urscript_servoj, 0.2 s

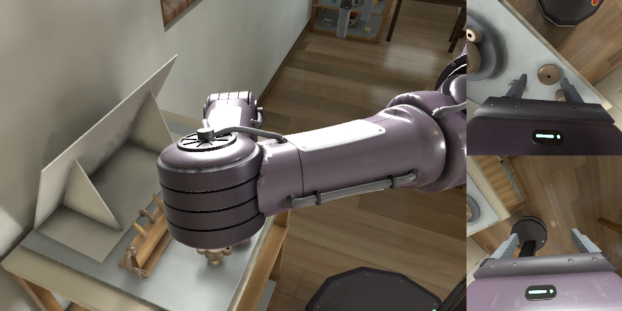R joints -27 142 31 115 -60 37 151, 445 -251 287, 0 0 -100, 0 -100 0, 110. L joints 100 64 -124 119 -66 -8 18, 375 277 61, 0 0 -100, -82 57 0, 70. Torso joints 727. Base. Camera 49 647 731, 48 -53 -70, -75 -67 -1
servoj([-0.4643, 2.4870, 0.5336, 2.0032, -1.0518, 0.6404, 2.6431]) # right
rq_move(0) # right
servoj([1.7533, 1.1148, -2.1662, 2.0830, -1.1501, -0.1396, 0.3064]) # left
rq_move(93) # left
set_torso([0.727])
set_base([0.000, 0.000, 0.0000])

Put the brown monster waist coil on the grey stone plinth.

servoj([-0.4677, 2.4891, 0.5330, 1.9989, -1.0508, 0.6407, 2.6413]) # right
servoj([1.7414, 1.1474, -2.1789, 2.0855, -1.1383, -0.1588, 0.2840]) # left
set_base([0.000, 0.000, -0.0001])
